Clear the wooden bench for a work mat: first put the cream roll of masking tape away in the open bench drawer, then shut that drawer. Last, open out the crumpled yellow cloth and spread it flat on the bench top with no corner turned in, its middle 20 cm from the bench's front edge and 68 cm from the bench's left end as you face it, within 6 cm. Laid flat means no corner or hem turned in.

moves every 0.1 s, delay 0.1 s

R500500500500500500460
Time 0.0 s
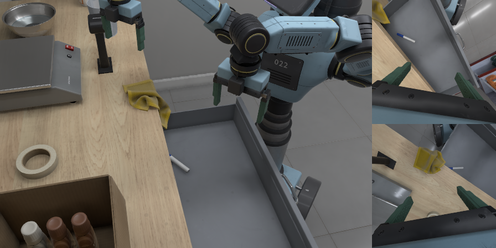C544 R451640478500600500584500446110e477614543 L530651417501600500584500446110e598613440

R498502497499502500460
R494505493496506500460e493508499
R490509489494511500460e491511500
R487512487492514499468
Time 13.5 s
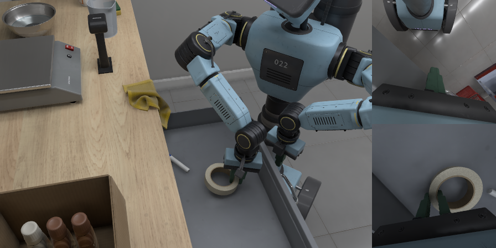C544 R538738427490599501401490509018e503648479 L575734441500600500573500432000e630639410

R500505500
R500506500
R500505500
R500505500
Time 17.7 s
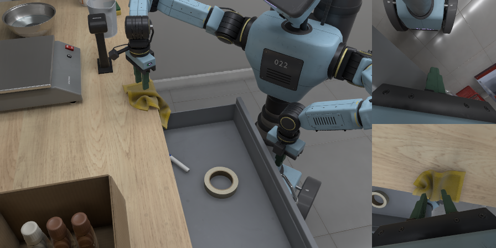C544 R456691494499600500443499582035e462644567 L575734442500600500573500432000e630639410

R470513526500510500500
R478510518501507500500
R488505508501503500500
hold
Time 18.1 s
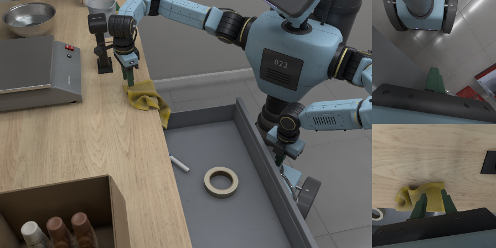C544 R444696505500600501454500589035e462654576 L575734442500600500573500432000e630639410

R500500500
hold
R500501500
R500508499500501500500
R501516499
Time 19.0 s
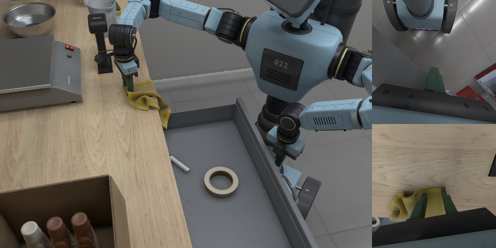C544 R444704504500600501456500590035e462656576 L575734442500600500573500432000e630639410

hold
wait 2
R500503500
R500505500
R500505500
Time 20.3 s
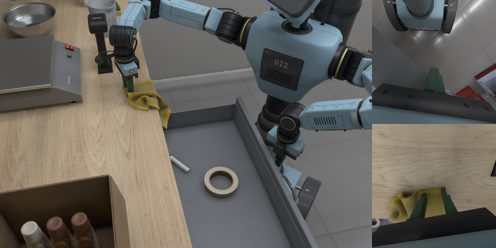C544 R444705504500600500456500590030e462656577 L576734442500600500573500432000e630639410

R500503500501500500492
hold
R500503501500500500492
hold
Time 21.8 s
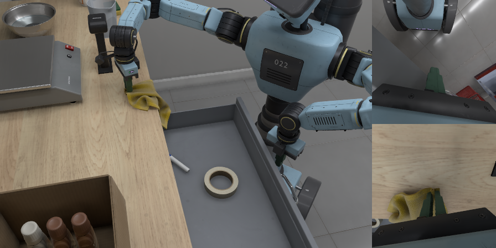C544 R444704504499600500454500589007e462656576 L575734442500600500573500432000e630639410

R501474490496490506497
R502466487495488507500
R502462486495487508500
R502463486496487508500
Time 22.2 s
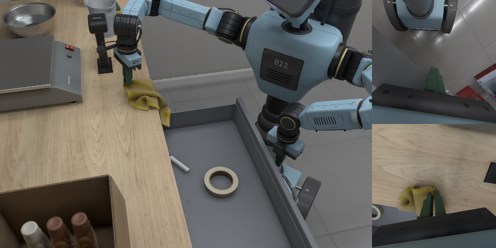C544 R445690498489599492440500580006e462653575 L575734442500600500573500432000e630639410

R502463487496487508500
R502463486495487508500e502485496
R502464484495487508500e503482495
R503465483495487508500 L498500499500500501500
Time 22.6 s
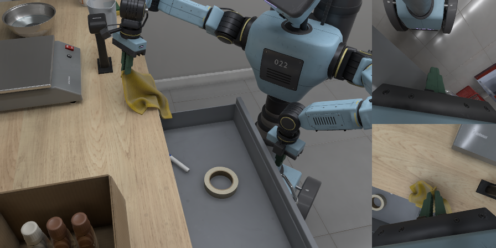C544 R446674492480596482426497567007e463646572 L575734442500600500573500432000e630639410

R504467481495487508500 L486500497499502504500
R504468479495487508500 L472500494498503508500
R503470477495487508500 L461501491497505511500
R504471475496488508500 L456501490496506513500
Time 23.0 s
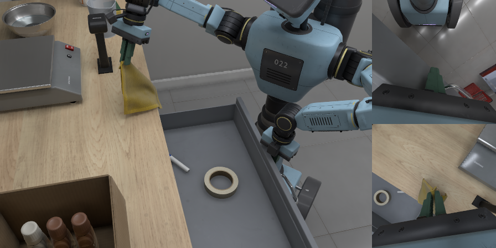C544 R448659483473592471415491551007e464639568 L566735439490600498570505429000e627641410

R503474474498489510500 L447500488496506515500
R501478473499490512500 L445499488496505515500e481507502
R502479472499490512500 L446499489496506515500
R504478471499490512500e507481482 L448498490496506515500
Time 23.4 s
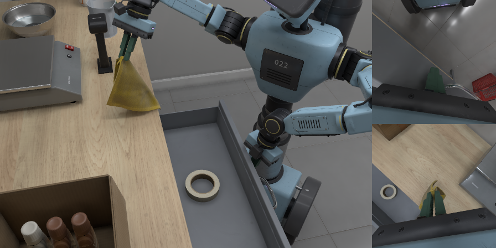C544 R450648471463586464410477537007e465632560 L546735434471595493562514423000e619645410

R504480469499490513500 L447497490496506516500
R503481468499490513500 L447497491496506516500
R504483466499490512500 L449496491495506517500
R505483465498490512500 L450496492494505518500
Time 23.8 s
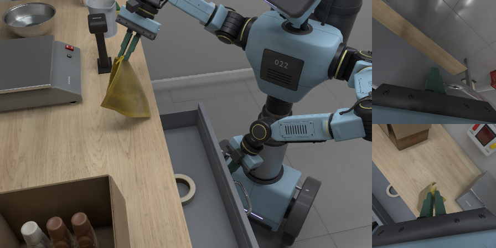C544 R452640457454577457411460524006e469625551 L526736430451587490552520417000e613652410

R505483464499491512500 L451495492494505518500
R505483464499491512500 L451495493493505519500
R505484464499490513500 L451494493493505519500
R505483465499490513500 L450494493493505519500
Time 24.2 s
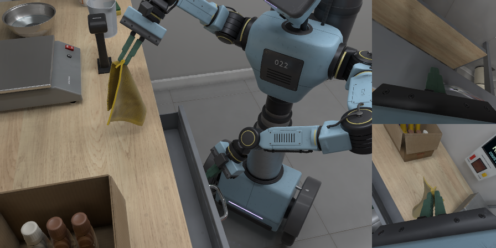C544 R455632441447567449418444512006e472620540 L507736425431571486542523412000e608665410

R505482465498490512500e511490479 L450493493493505519500
R506483465498490512500 L452492494493505519500
R506485470499491511500 L456491497494504518500e491546512
R505487474499492510500 L460490498494504516500e496563518
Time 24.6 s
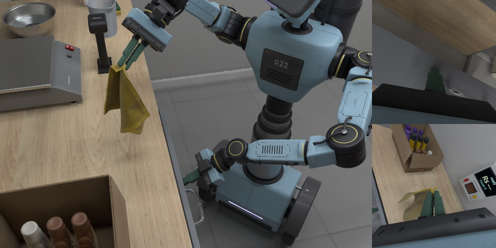C544 R458625426444557440428430501005e477617530 L489736422415550484531523408000e604683414

R504488477499493509500 L465490497494504514500e499572527
R503490481499495507500 L471492496495502512500e495559531
R502493487500496505500 L479494496496501509500e493537525
R500497494 Le494517514
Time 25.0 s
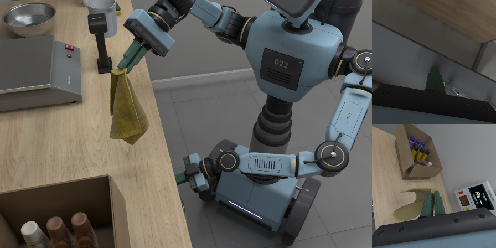C544 R459621417443550435436423496005e480616524 L478735420408536485524521405000e603707425

L494495499
hold
hold
hold
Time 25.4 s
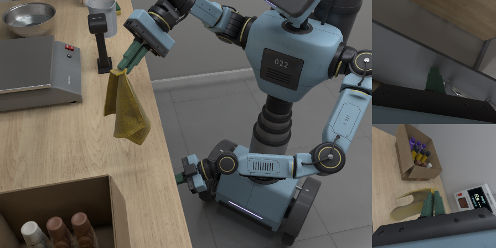C544 R459620417443550435437423496005e480616524 L478735420408535485524521405000e603709426

hold
R499501500
hold
hold
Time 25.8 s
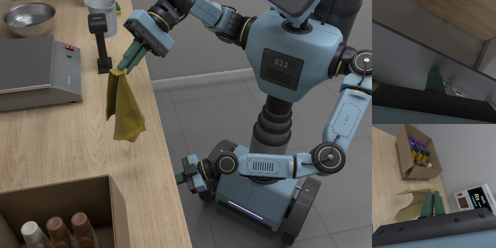C544 R459621417443550435437423496005e480616524 L478735420408535485524521405000e603709426

hold
hold
hold
L493496499
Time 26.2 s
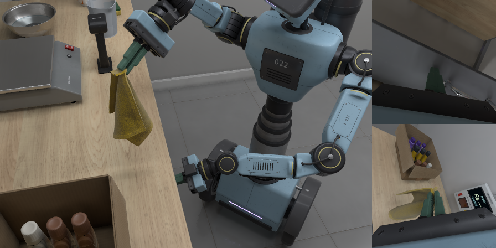C544 R459621417443550435437423496005e480616524 L478735420408535485524521405000e603709426

L491495498
L489495498
L489495498e491500505
R499500500 L489495498e491501506
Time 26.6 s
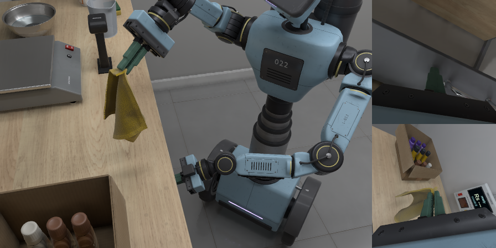C544 R459621417443550435437423496005e480616524 L476735420408535485524521405000e601708426

L490495498
L490495498
L491496498
L491496498
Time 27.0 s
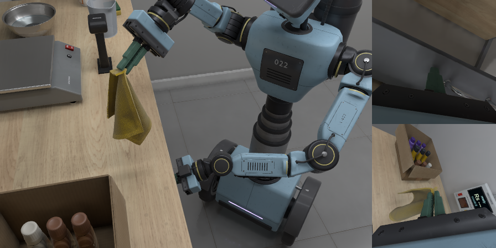C544 R459621417443550435437423496005e480616524 L473735419407535485523521405000e598707428

L492497499
L491497498
L499501500500500500500
hold
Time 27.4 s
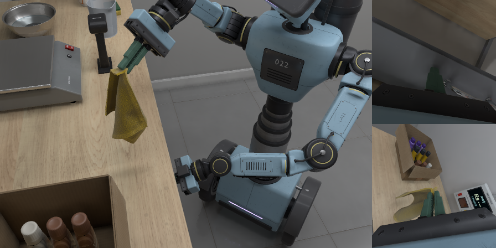C544 R459621417443550435437423496005e480616524 L473735419407535485523521405000e598707428

hold
L499499500
hold
hold
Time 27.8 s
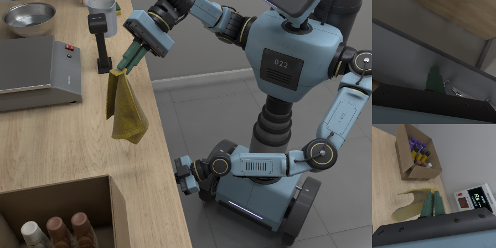C544 R459621417443550435437423496005e480616524 L473735419408535485524521405000e598707428

hold
hold
hold
hold
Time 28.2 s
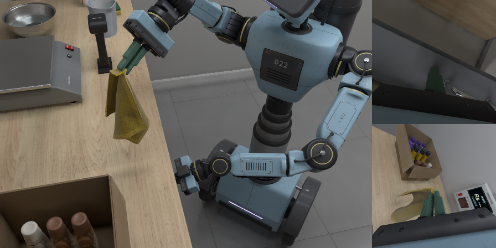C544 R459621417443550435437423496005e480616524 L473735419408535485524521405000e597707428

hold
hold
hold
hold
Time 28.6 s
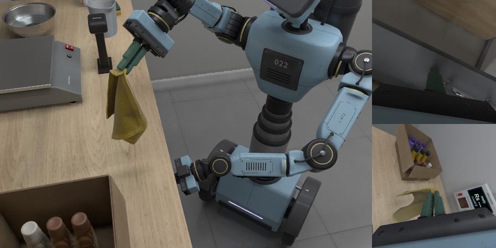C544 R459621417443550435437423496005e480616524 L473735419408535485524521405000e597707428

hold
hold
hold
hold
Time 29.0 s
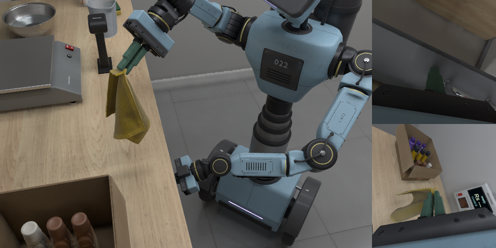C544 R459621417443550435437423496005e480616524 L473735419408535485524521405000e597707428

hold
hold
hold
hold
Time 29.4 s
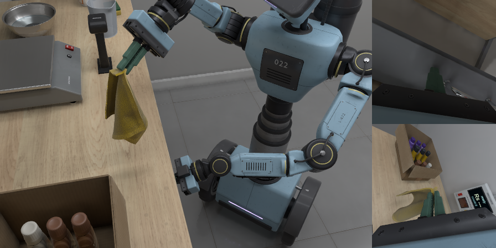C544 R459621417443550435437423496005e480616524 L473735419408535485524521405000e597707428

hold
hold
hold
hold
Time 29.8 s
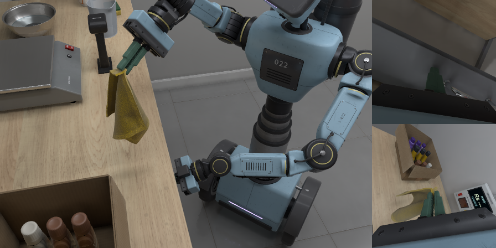C544 R459621417443550435437423496005e480616524 L473735419408535485524521405000e597707428

hold
hold
hold
hold
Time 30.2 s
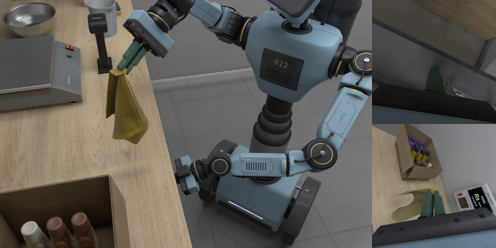C544 R459621417443550435437423496005e480616524 L473735419408535485524521405000e597707428

hold
hold
hold
hold
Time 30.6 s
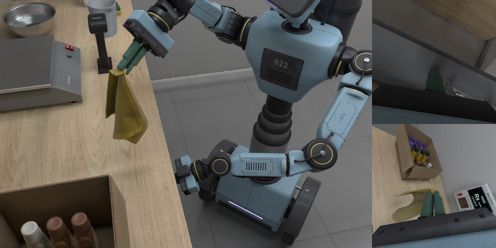C544 R459621417443550435437423496005e480616524 L473735419408535485524521405000e597707428

hold
hold
hold
hold
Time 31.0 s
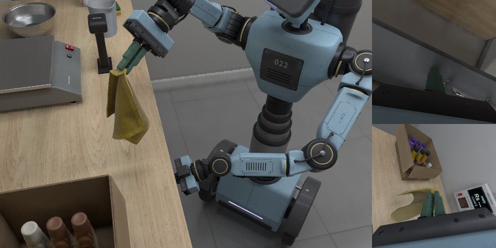C544 R459621417443550435437423496005e480616524 L473735419408535485524521405000e597707428

hold
hold
hold
hold
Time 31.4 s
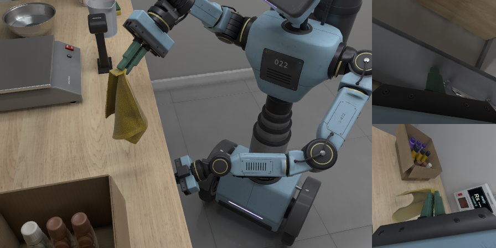C544 R459621417443550435437423496005e480616524 L473735419408535485524521405000e597707428

hold
hold
hold
hold
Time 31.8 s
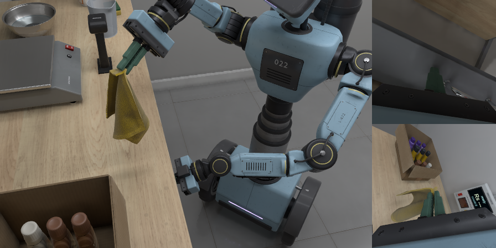C544 R459621417443550435437423496005e480616524 L473735419408535485524521405000e597707428

hold
hold
hold
hold
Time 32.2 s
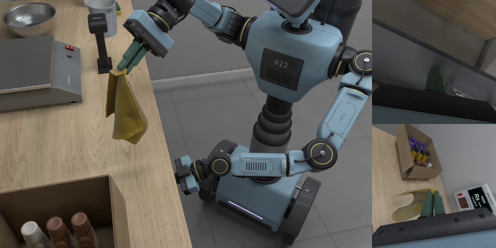C544 R459621417443550435437423496005e480616524 L473735419408535485524521405000e597707428

hold
hold
hold
hold
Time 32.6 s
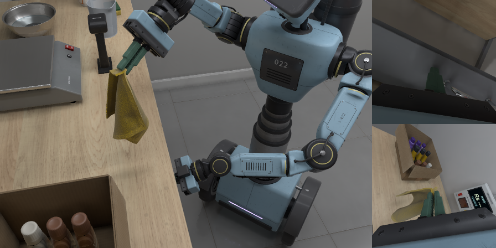C544 R459621417443550435437423496005e480616524 L473735419408535485524521405000e597707428

hold
hold
L513497504500500500538
L528495508e530516493
